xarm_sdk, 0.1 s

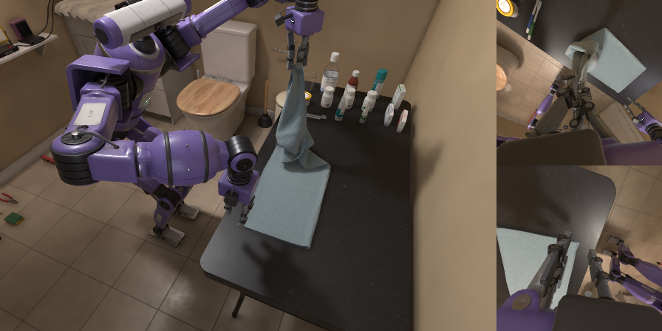R 597 -302 128, -7 0 -100, -100 -3 7, 40. L 630 144 398, 0 -1 -100, 76 -65 0, 0. Camera 811 -735 833, -26 64 -72, 93 38 0
right.set_servo_cartesian([597.4, -301.8, 128.0, 176.2, -0.1, -88.1])
right.set_gripper_position(263)
left.set_servo_cartesian([630.1, 144.1, 398.3, 179.9, 0.6, 49.2])
left.set_gripper_position(0)

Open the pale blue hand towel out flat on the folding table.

right.set_servo_cartesian([600.2, -276.8, 118.0, 176.2, -0.1, -89.1])
right.set_gripper_position(283)
left.set_servo_cartesian([630.5, 167.0, 399.3, 180.3, 0.3, 58.2])
left.set_gripper_position(25)
